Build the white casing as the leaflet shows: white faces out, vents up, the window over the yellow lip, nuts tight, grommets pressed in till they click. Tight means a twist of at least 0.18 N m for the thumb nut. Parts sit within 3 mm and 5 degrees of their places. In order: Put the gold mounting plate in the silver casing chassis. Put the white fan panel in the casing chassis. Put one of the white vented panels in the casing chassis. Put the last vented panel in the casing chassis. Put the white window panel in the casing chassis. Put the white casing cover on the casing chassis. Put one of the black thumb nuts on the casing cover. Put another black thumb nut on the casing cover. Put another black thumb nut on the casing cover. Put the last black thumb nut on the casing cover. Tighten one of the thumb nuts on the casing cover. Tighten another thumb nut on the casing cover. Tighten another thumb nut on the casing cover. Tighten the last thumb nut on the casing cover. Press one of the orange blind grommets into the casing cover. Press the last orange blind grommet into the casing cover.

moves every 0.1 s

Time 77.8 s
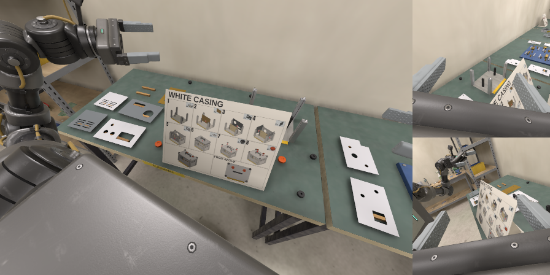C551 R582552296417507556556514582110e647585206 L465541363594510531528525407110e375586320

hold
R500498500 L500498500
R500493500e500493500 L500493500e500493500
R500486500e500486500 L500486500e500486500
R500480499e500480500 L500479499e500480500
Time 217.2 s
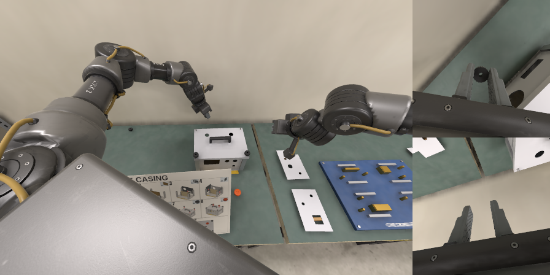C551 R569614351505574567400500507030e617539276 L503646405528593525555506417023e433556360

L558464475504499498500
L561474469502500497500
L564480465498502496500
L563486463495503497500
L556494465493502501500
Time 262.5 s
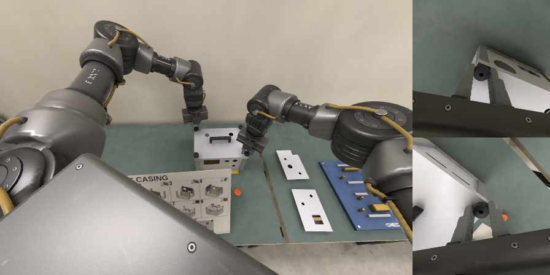C551 R544648342500600500574500432024e575556295 L486648379500600500599500513023e438544360

R501499501500565500500e500500500 L500499501500565500500
R501499501500565500500e501500499 L501499501500565500500e499501501
R501499501500564500500e500500499 L501499501501564499500
R501499501500564500500e500498501 L501499501501564499500e499501501
R501499500500564500500e500498500 L501499501500564500500
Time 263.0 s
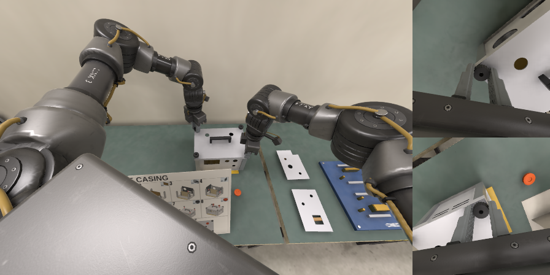C551 R544648342500600500471500404024e575557295 L486647379500600500555500416023e438544360

R501499500500564500500e501499500 L501499501500564500500e499502501
R501499500500564500500e500499500 L501499501500564500500
R501499500500565500500e501499500 L501499500500565499500e498502501
R501499500500565500500e500500500 L501499500500565499500
R501499500500565500500e501502499 L501499500500565499500
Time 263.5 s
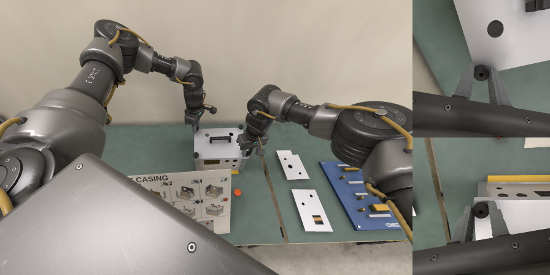C551 R544648342500600500401500485024e575557295 L486648379500600500449500414023e439544360

R501499500500555500510 L501499500500555500510
R500499500500533500508 L501499500500533500509
hold
hold
R499500499500490500500 L499500500500490500500
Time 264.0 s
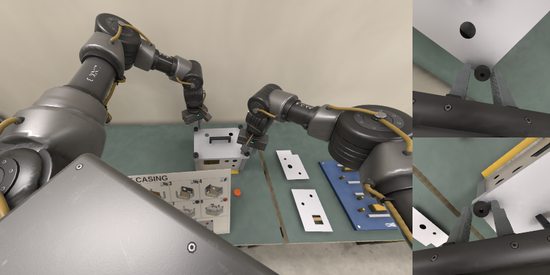C551 R544647343500600500406500535032e575558295 L486647379500600500413500450032e440541360

R500500499500467500500 L500500500500468500500
R501500500500447500500e498485500 L500500500500447500500
R500500500500438500500 L500500499500438500500
R500499499500435500500 L500500499500435500500
R500499499500436500500 L500500500500436500500
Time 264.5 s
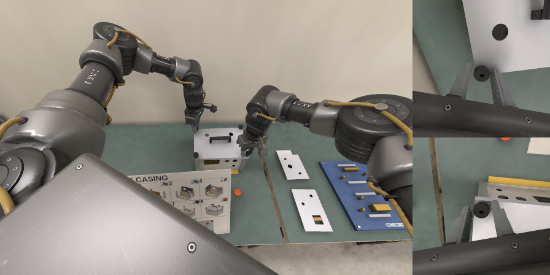C551 R544647342500600500411500453032e574552295 L486647379500600500479500402032e437546360

R500499500500436500500 L500500500500436500500
R500500500500436500500e497495500 L500500499500436500500
R500500500500436500500e500500501 L500500499500436500500
R500500500500436500500e501502501 L500500500500436501500
R500500500500436500500e499498501 L501500500500436500500
